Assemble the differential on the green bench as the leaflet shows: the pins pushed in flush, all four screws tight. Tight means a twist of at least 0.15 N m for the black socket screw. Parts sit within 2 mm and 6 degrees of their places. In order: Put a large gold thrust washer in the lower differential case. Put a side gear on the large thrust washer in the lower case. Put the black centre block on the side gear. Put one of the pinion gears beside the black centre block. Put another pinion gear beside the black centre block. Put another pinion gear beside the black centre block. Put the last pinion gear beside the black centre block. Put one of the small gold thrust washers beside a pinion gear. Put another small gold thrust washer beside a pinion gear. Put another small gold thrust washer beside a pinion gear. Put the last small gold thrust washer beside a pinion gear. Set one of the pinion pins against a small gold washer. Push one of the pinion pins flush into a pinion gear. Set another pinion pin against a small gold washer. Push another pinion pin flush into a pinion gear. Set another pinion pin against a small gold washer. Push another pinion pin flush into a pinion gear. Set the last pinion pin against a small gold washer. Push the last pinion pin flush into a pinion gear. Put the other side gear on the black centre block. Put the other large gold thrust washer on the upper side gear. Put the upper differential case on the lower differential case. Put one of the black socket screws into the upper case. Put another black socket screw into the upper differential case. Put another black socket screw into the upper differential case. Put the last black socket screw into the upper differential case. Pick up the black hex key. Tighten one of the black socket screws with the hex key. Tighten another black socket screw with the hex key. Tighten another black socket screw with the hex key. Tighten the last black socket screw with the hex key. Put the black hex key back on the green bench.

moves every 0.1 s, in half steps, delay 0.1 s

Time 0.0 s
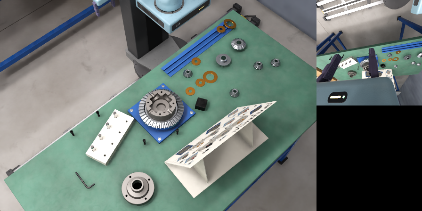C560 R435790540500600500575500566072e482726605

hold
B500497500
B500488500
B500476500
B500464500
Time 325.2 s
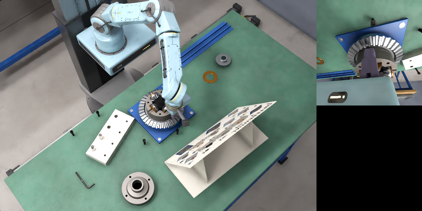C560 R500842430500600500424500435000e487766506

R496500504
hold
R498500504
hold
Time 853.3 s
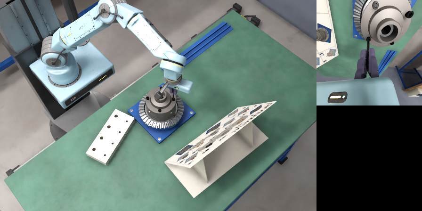C560 R499817444499600500406499533005e442757502

R500498498500404498500
R500500498500402500500
R502502498500402500500
R502500498500404500500
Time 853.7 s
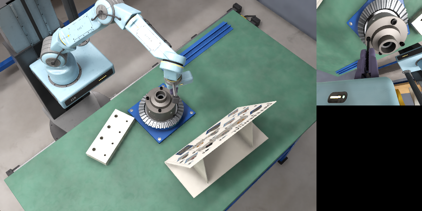C560 R499817444500600500412500453005e440755499

R502498500500402500500
R502500500500402500500
R502500498500402500500
R502500498502404500500
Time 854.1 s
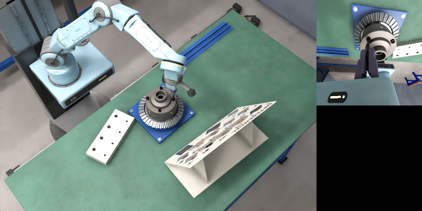C560 R499817444500600500468500405005e438753496

R502498502500404500500
R502498502500404500500
R502500504500402500500
R504500502500404502500
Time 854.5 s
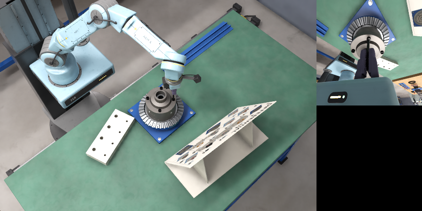C560 R500817444500600500540500408005e436751492

R502500502500402502500
R500500502500402500500
R500500502500404500500
R500500504500404500500
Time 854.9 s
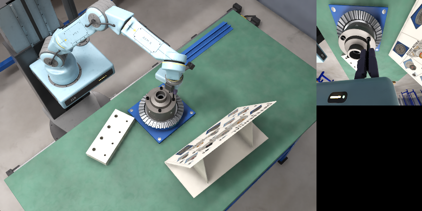C560 R500817445500600500592500460005e434750489

R500500504500402500500
R498500504500404500500
R498500502500404500500
R498500500500406500500
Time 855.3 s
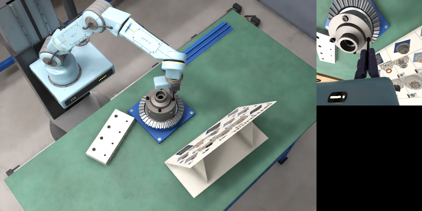C560 R500817445500600500597500524005e432749487

R498500500500412500500
R498500500500422500500
R500498500500440500500
R500498502500458500500
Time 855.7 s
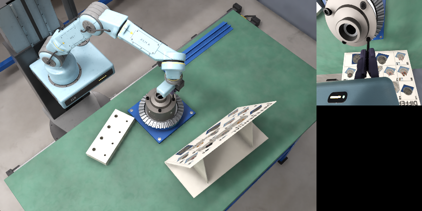C560 R499817445500600500564500577005e429748483

R500500502500480500500
R498500500
hold
R500498500500500500500
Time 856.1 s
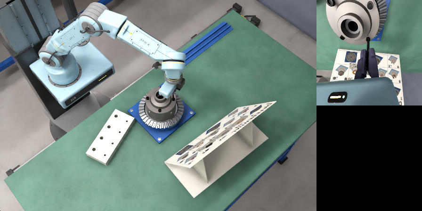C560 R499817445500600500553500585005e429748482

hold
R500502500
R500502498
R500502498
R500502500
